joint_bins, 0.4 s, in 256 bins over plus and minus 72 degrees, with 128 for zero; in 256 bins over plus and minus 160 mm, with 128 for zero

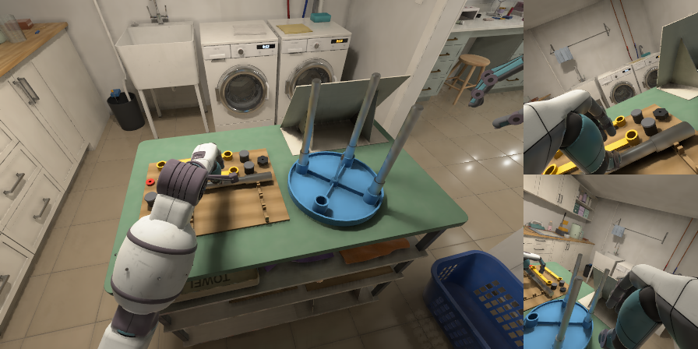R joints 68 75 -28 97 115 -61 -24, 698 -434 352, 11 38 -92, 75 57 33, 41, tips 21 27 153, 30 88 155, 6 89 154. L joints 32 12 -9 124 -4 -76 33, 702 192 94, 37 -10 -92, -90 -28 -33, 27, tips 21 -34 153, 30 -82 154, 6 -83 155. Torso joints 475. Base. Head 6 46. Camera 199 8 618, 69 7 -72, 10 -99 0

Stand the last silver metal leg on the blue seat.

128 128 128 128 128 128 128 87 128 128 128 128 128 128 128 128 128 124 127 127 121 125 139 129 58 128 128 128 128 128 128 128 128 128 128 128 128 128 128 128
